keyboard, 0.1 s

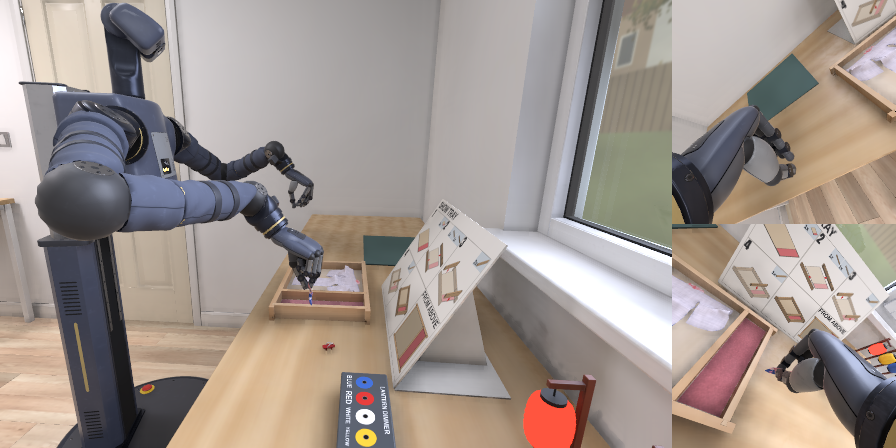R -57 306 692, 5 100 -1, 100 -5 -7, 0, tips 15 44 123, 17 52 125, 7 45 63, -10 42 56, -22 42 51. L -120 232 1233, 0 100 0, -100 0 6, 4, tips 9 -15 124, 18 -28 115, 5 -40 120, -13 -47 121, -28 -49 109. Base. Camera 408, 0 24 97, 100 -2 0

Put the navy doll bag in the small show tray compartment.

R> a3 f1 w5 q1
